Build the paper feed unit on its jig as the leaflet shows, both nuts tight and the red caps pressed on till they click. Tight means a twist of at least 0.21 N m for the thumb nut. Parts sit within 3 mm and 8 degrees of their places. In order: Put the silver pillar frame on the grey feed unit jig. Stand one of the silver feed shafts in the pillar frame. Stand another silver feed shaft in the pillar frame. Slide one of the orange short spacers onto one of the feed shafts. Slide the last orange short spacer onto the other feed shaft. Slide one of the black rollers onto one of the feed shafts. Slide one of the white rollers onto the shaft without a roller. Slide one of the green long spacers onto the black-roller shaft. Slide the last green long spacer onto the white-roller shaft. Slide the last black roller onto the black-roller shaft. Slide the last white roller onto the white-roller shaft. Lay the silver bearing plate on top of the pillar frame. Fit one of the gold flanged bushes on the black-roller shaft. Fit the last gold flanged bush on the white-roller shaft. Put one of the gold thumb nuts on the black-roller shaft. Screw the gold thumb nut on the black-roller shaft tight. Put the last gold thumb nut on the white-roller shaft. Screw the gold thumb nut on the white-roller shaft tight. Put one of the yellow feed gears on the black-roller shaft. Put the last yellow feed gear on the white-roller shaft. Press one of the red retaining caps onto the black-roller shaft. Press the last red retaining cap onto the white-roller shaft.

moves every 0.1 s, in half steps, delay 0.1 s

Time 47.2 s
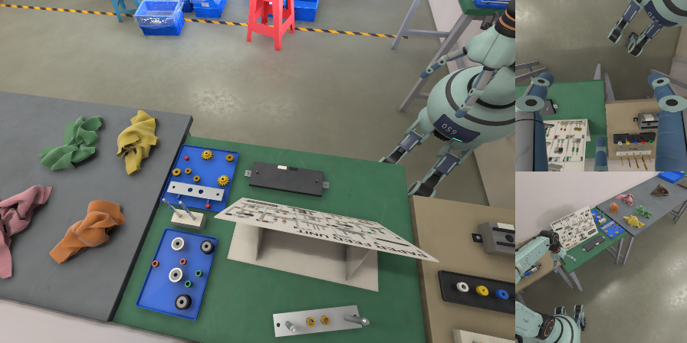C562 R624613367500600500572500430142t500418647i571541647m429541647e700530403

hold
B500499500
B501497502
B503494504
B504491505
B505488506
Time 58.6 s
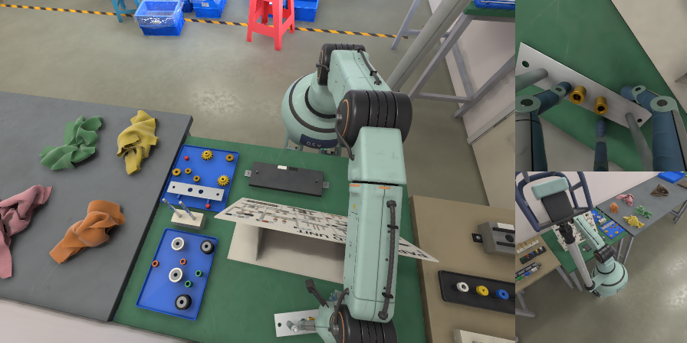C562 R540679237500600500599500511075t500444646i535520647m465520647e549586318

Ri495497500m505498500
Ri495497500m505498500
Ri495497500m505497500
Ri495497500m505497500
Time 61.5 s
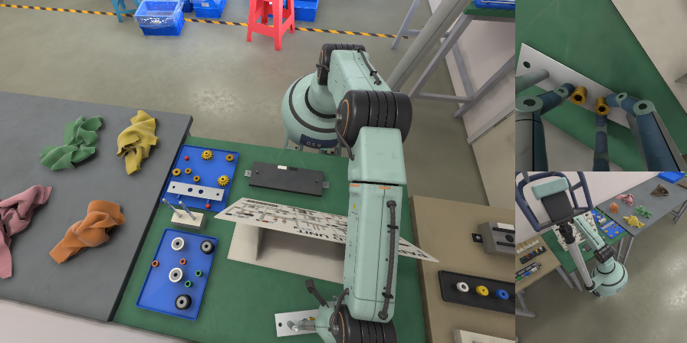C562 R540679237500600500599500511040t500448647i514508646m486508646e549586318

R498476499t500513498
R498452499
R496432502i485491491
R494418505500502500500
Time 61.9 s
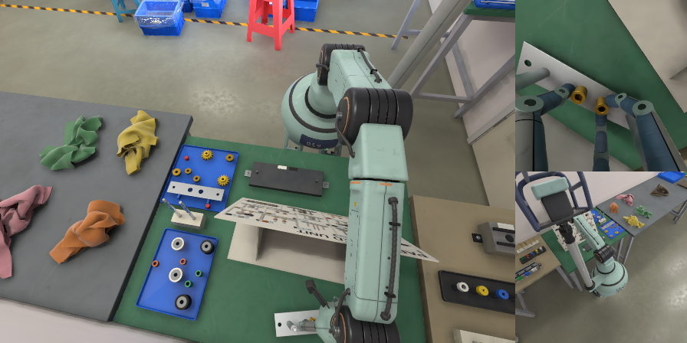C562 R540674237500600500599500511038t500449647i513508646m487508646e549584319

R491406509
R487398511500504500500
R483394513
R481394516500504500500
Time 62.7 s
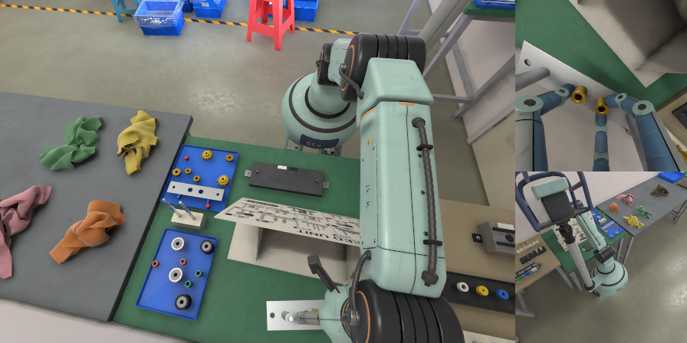C562 R534632243500600499600500506038t500449646i513508646m487508646e547567330

R477406552500506500500
R477410560500506500500
R479424571503504500500
R477436580502504501500
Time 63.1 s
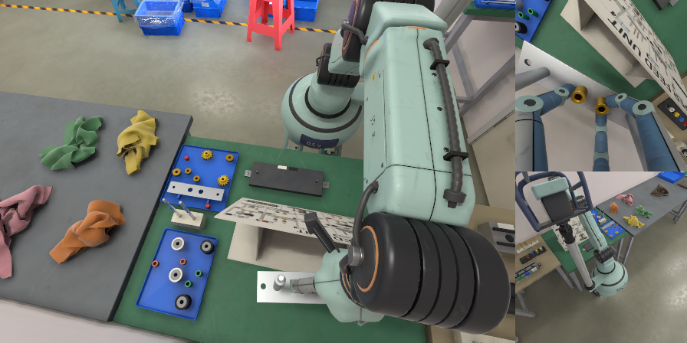C562 R530612255500600499600500502038t500449646i513508646m487508646e547555340

R476452591502506501500
R475470600502506501500
R481496602500506500500
R484518604
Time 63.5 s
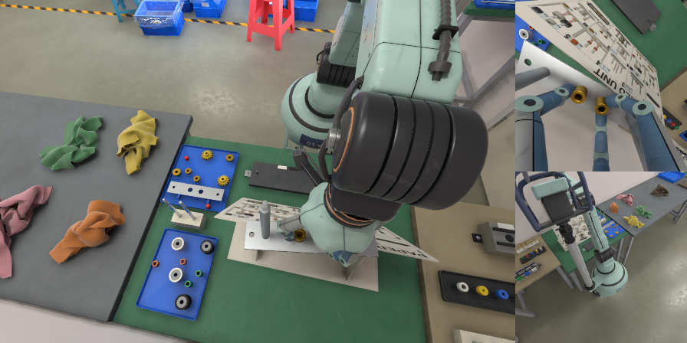C562 R524602274500600499600500498038t500449646i513508646m487508646e548542358

R488534602502504501500i486490491m514493492
R491544595502506501500
R496556588503506500500
R498562585503506500500
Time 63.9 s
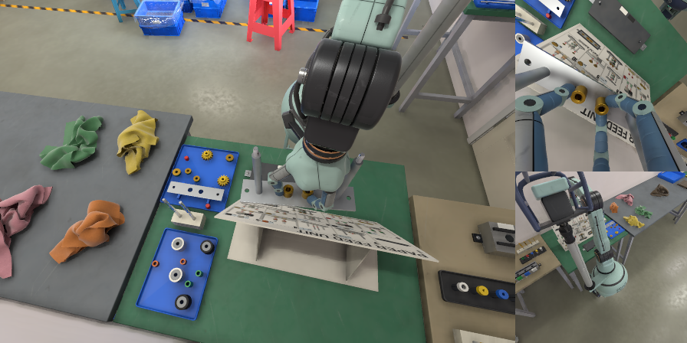C562 R522609296500600499600500494038t500449646i513508646m487508646e552534377

R499568580502506501500
R500574579502504501500
R500576569502504501500
R501578564502506501500
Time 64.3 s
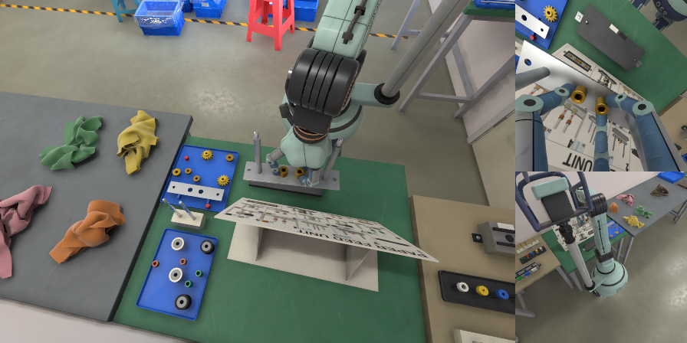C562 R522624314501600500600499490038t500449646i513508646m487508646e557531387

R500582562
R501586560500504500500
R504590557500504500500
R506592553502504501500
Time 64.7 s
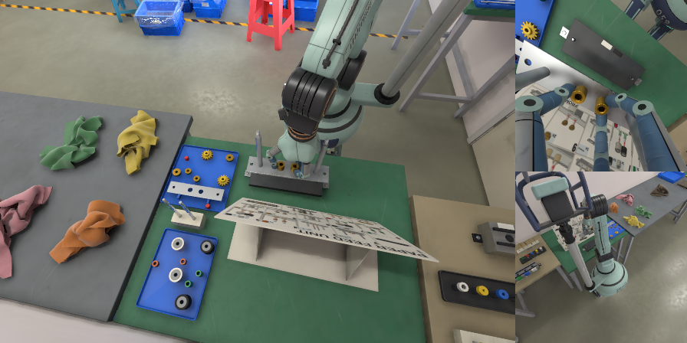C562 R522643327501600500599499487038t500449646i513508646m487508646e558531389

R504584542500504503500
R504574532
R502556521
R503534510
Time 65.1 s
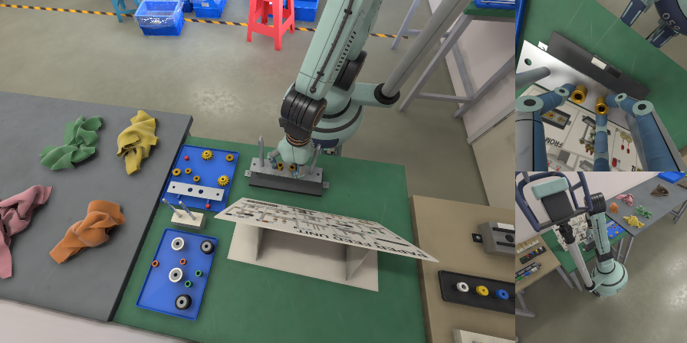C562 R523662337500600500599500484038t500449646i513508646m487508646e554532383

R502518504500502500500
R503508500
hold
R500500500
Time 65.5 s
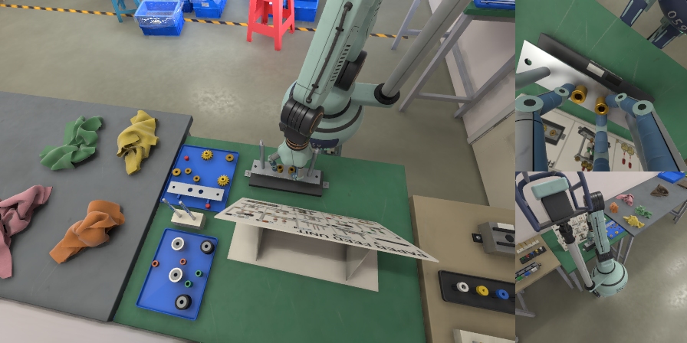C562 R523667338500600500599500483038t500449646i513508646m487508646e552533379

hold
hold
hold
R502504497502496501500m513493493
R505510496502494501500
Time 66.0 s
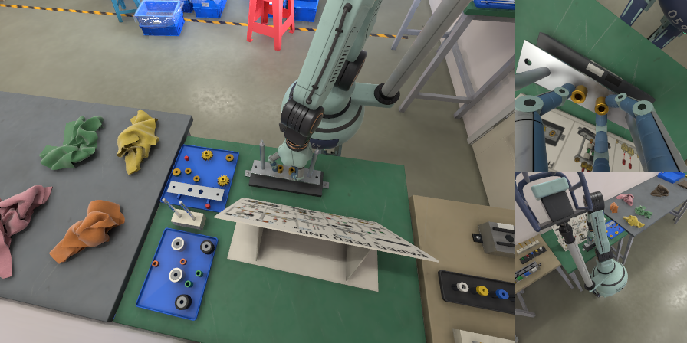C562 R523668338500600500599500483038t500449646i513508646m487508646e552533378

R505514496500494500500
R501516498
R500514500
R500512500
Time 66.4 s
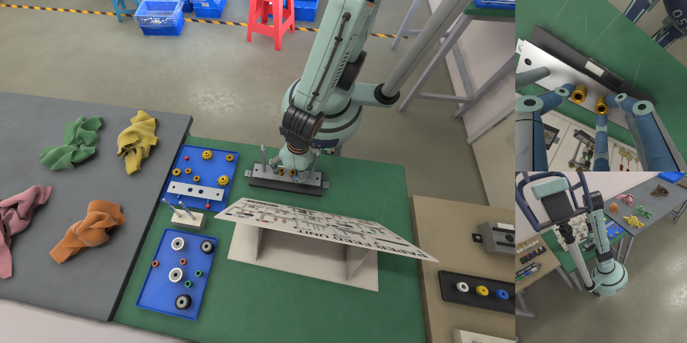C562 R524671337500600500599500487038t500449646i513508646m487508646e550534375

R501512498
R500514500
R500508500
hold
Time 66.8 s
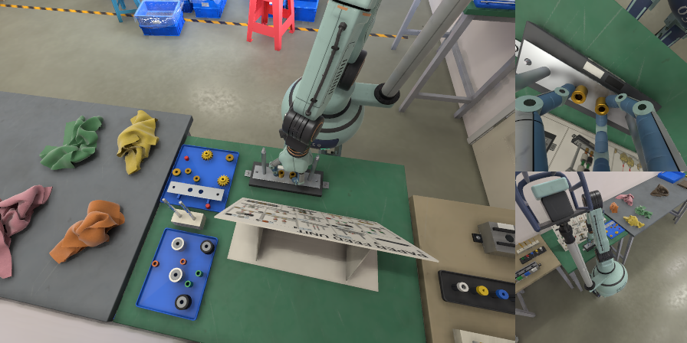C562 R524674337500600500599500487038t500450646i513509646m487508646e548536372

hold
hold
hold
R500500500t500506500i493494496m507496497
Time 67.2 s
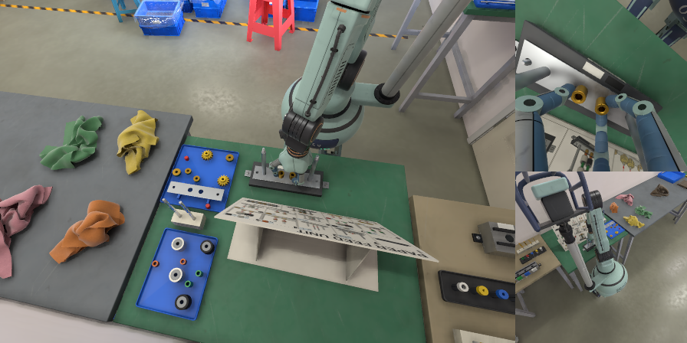C562 R524674337500600500599500487038t500449646i513509646m487508646e548536372

Rt500501500i499500500m501500500
R500498500t500498500i502501500m498501500
Rt500496500i503502500m497502500
Rt500491500i513507500m487507500
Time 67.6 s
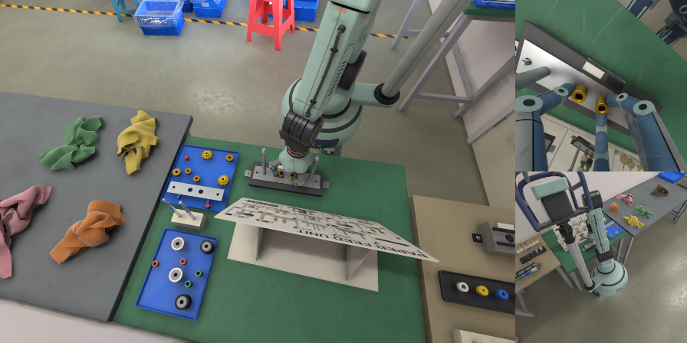C562 R524674337500600500599500487042t500448646i515510647m485509647e548536372

Ri524513500m476513500
Rt500498500i520511500m480511500
Rt500505500i513507500
Rt500497500i513507500m487507500
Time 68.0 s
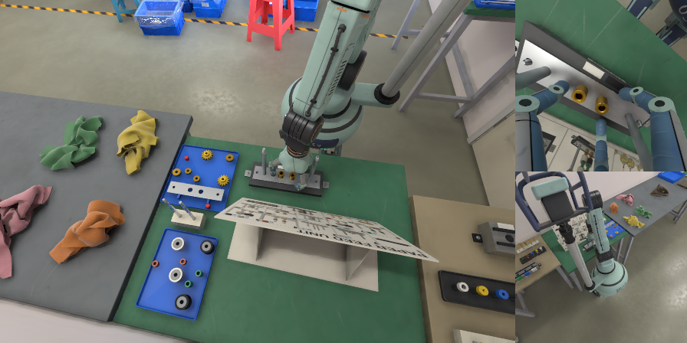C562 R524674337500600500599500487077t500441646i534521647m465520647e548536372

Rt500498500
Rt500499500i508504500
Rt500506500
R500498500t500499500i508504500m492504500
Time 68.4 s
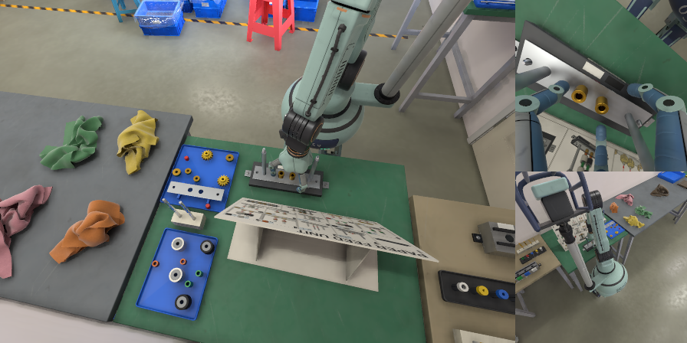C562 R524674337500600500599500487092t500441647i545526647m455526647e548536372

Rt500498500m493504500
R500486500
R498464499
R497438500
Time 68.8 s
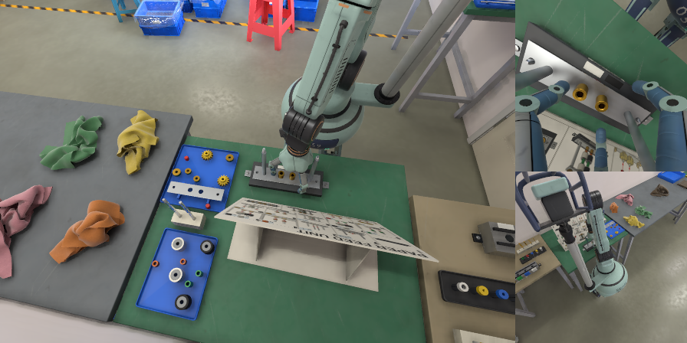C562 R524672337500600500599500487102t500440647i551530647m449529647e549535373

R496414499
R497400498
R497392500
R499400502
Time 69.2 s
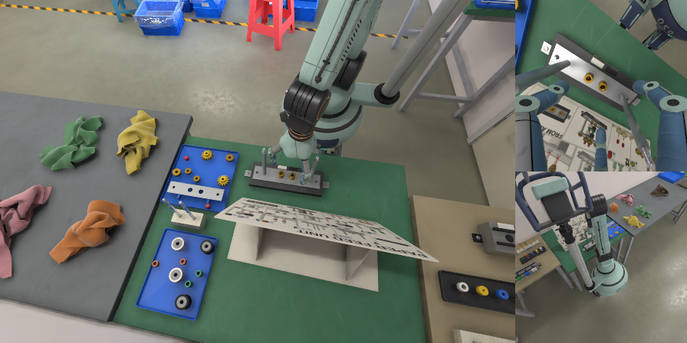C562 R524652337500600500599500487103t500440647i552530647m448530647e557531388

R499416502
R491438496t500515500i490495500m510495500
R480458490500502500500
R460472481500506500500i490494500m510495500
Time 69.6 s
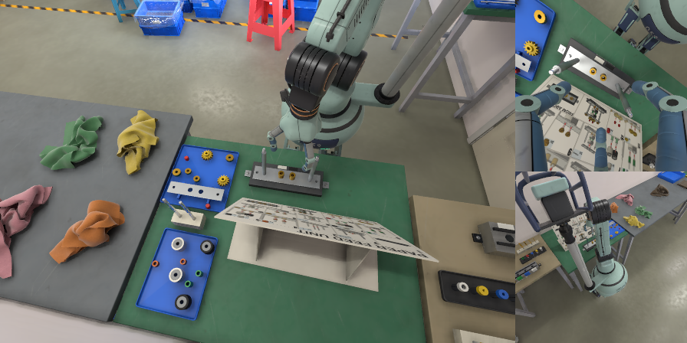C562 R522636337500600500599500487093t500447647i548528647m452528647e564530400

R438476473501512498500t500504500i490494500m510494500
R418478463501516498500t500510500i490494500m510494500
R404478458502520501500t500511500i490494500m510494500
R403480457500522503500t500512500i489494500m511494500
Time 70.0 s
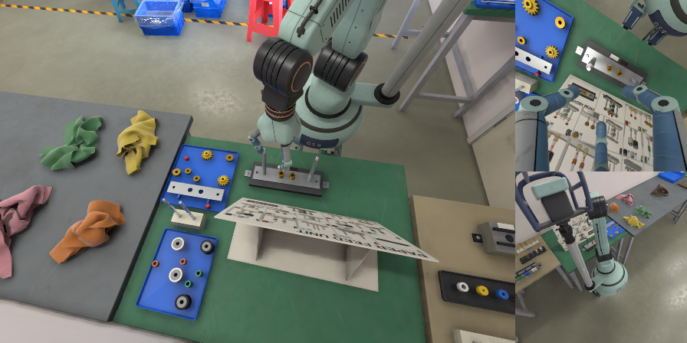C562 R507630330501600500597499477067t500459647i536521647m464521647e560530391

R405482457499522502500t500512500i489494500m511493500
R407490455499524502500t500512500i489493500m511493500
R407504455499524502500t500503499i496498499m504497499
R409514452499524502500t500507497i490494496m510495496
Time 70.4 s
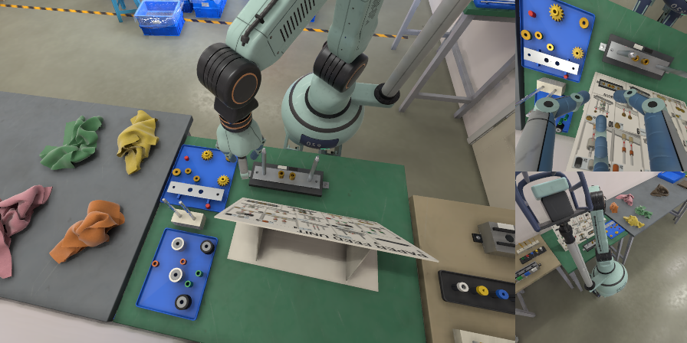C562 R487627321501600500592499460038t500474647i524514647m476514647e548534378

R408516449499524502500t500502500i497498499m504498499
R407516448500522503500t500508498i491495497m509495497
R403518450500522503500t500510497i489493495m511493495
R408518454499520502500t500500501i500500501m500500501
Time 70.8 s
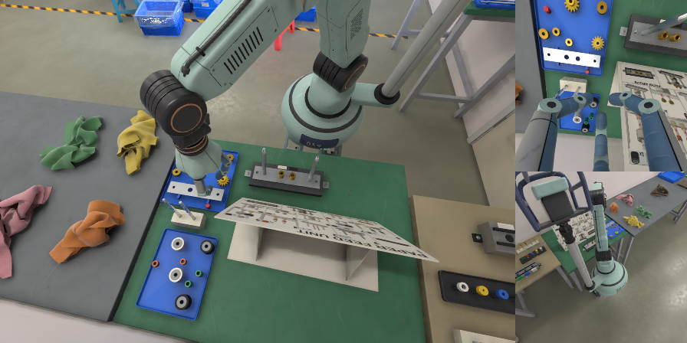C562 R466630310500600501584500445024t500479645i517510644m483510645e532542365

R420518457497516500500t500496502i505503503m495503503
R441516465499512502500
R463512476t500497501
R482506484499502502500
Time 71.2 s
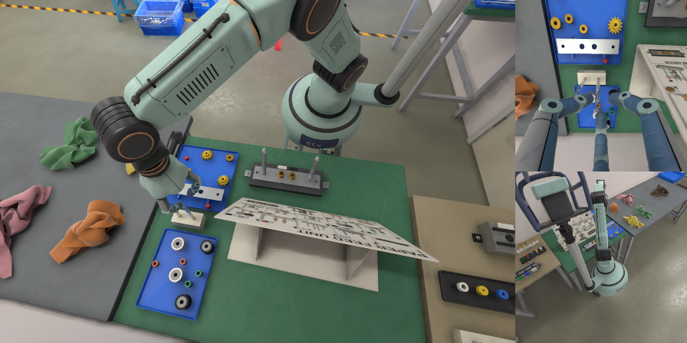C562 R452634303501600501577500437026t500478646i518511646m482510646e517554356

R493504493
hold
hold
hold
hold
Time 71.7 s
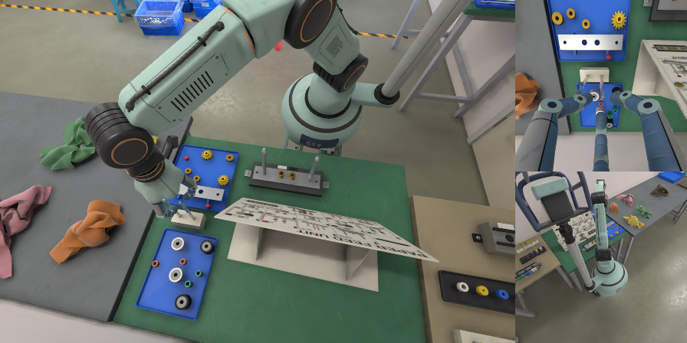C562 R449635301500600500577500436029t500477646i520511646m481511646e515556355

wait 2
R502518501
R503540500
R501560498
R500570500
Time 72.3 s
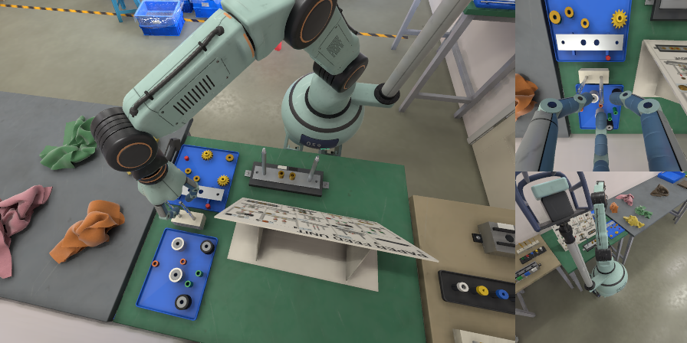C562 R449639301500600500577500436029t500477646i520511646m481511646e515557354

R500560500
R501542498
R503522500
hold
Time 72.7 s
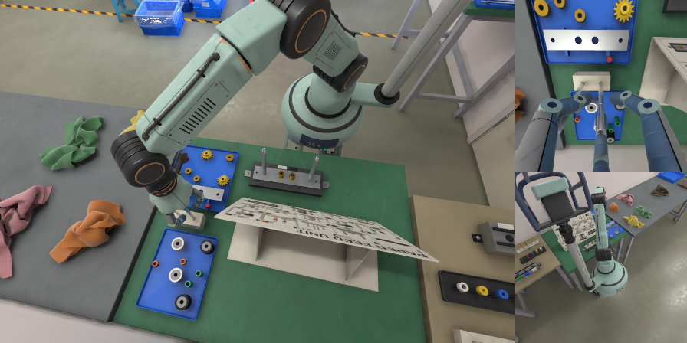C562 R449652301500600500577500436029t500477646i520511646m481511646e513560352

hold
Rt500505500i496498500m504498500
hold
Ri496498500m504498500
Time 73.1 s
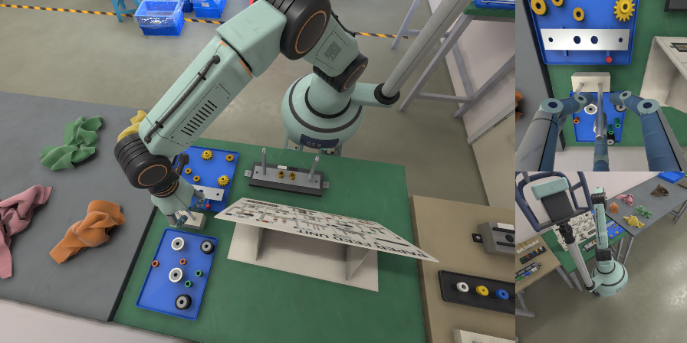C562 R450652301500600500577500436026t500479646i518511647m482511647e513560352

Rt500505500i496497500m504497500
Rt500505500i496497500m504497500
Ri496497500m504497500
Rt500505500i496498500m504498500
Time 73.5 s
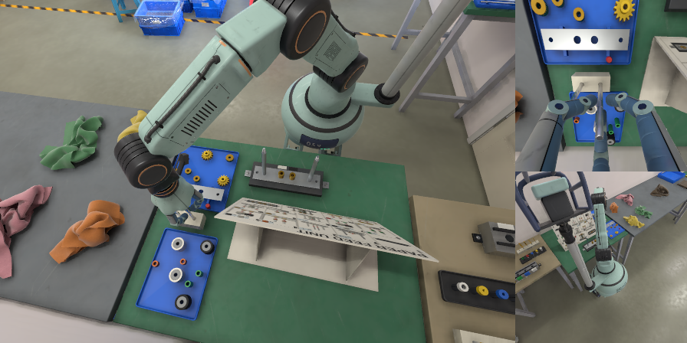C562 R450652301500600500577500436014t500485646i514508647m487508647e513560352

Rt500505500i496498500m505498500
Ri495498500m505498500
Rt500505500i495497500m505497500
Rt500502499i497498498m503498498
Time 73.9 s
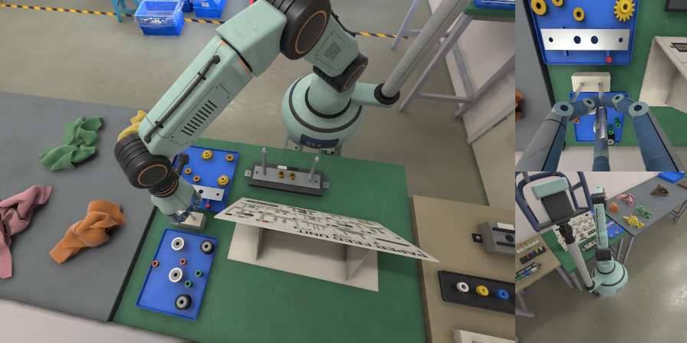C562 R450652301500600500577500436006t500490647i510506647m490506647e513560352

R500502500t500506496i492495494m508495494
Rt500510494i487493491m513492491
Rt500511494i486493491m514492491
Rt500510495i487493492m513493492
hold
